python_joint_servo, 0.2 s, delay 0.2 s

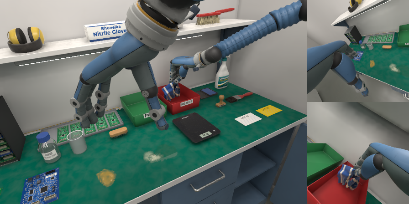R joints 130 57 22 87 33 33 -79, 843 -709 159, 37 -19 -91, 81 -42 41, 0, tips 27 63 198, 40 84 201, 8 78 198, -22 81 194. L joints 131 12 59 81 99 61 -114, 785 3 356, 0 0 -100, -100 0 0, 154, tips 26 17 196, 37 -167 198, 7 -168 200, -22 -169 194. Torso joints 266. Camera 578 326 602, 33 -81 -49, -94 -34 -7
right.servo_j([2.275, 0.986, 0.379, 1.522, 0.583, 0.576, -1.372])
right.gripper.move(0.000)
right.move_thumb(0.027, 0.063, 0.198)
right.move_index(0.040, 0.084, 0.201)
right.move_middle(0.008, 0.078, 0.198)
right.move_ring(-0.022, 0.081, 0.194)
left.servo_j([2.282, 0.208, 1.033, 1.413, 1.724, 1.063, -1.991])
left.gripper.move(0.154)
left.move_thumb(0.026, 0.017, 0.196)
left.move_index(0.037, -0.167, 0.198)
left.move_middle(0.007, -0.168, 0.200)
left.move_ring(-0.022, -0.169, 0.194)
torso.move(0.266)

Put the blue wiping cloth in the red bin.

right.servo_j([2.097, 0.951, 0.417, 1.433, 0.531, 0.515, -1.273])
right.move_thumb(0.030, 0.098, 0.183)
right.move_index(0.036, 0.060, 0.191)
right.move_middle(0.008, 0.071, 0.194)
left.servo_j([2.282, 0.208, 1.035, 1.411, 1.727, 1.065, -1.993])
